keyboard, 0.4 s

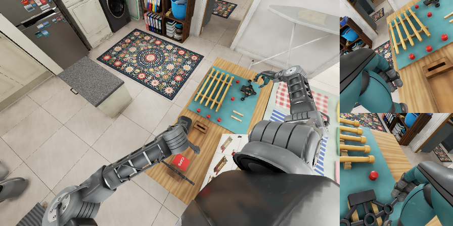R 653 669 552, 0 100 0, -18 0 98, 42, tips 15 18 124, 24 75 125, 7 75 125, -10 40 66. L 75 573 169, 0 100 0, -39 0 -92, 28, tips 15 -25 125, 24 -68 125, 6 -68 125, -10 -40 66. Base. Camera 1638, 0 91 42, 100 0 0

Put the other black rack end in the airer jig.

R> a1 f19 w1 z43 thumb 0 -25 0 index 0 25 0 middle 0 25 0
